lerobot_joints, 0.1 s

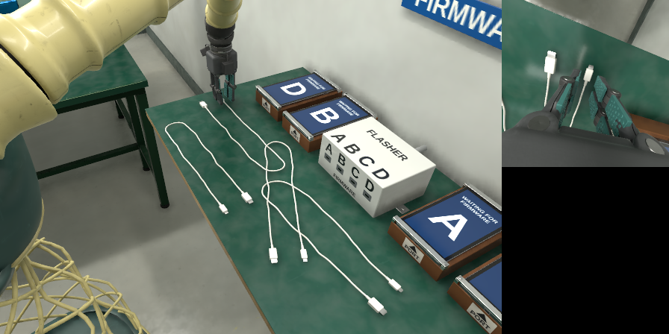R joints 107 -8 41 75 -51 -50 -20, 779 194 850, 0 0 -100, 99 -17 0, 27. Torso joints 705. Base. Camera 158 -675 1503, 48 57 -67, 76 -65 0
{"j1.pos": 106.9, "j2.pos": -8.3, "j3.pos": 41.0, "j4.pos": 74.6, "j5.pos": -51.3, "j6.pos": -49.9, "j7.pos": -19.8, "grip.pos": 24, "t1.pos": 704.9, "forward.pos": 0.0, "left.pos": 0.0, "turn_left.pos": 0.0}

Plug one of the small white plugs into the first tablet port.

{"j1.pos": 106.2, "j2.pos": -8.1, "j3.pos": 41.2, "j4.pos": 74.5, "j5.pos": -52.4, "j6.pos": -49.7, "j7.pos": -19.2, "grip.pos": 24, "t1.pos": 705.0, "forward.pos": 0.2, "left.pos": 0.0, "turn_left.pos": 0.0}
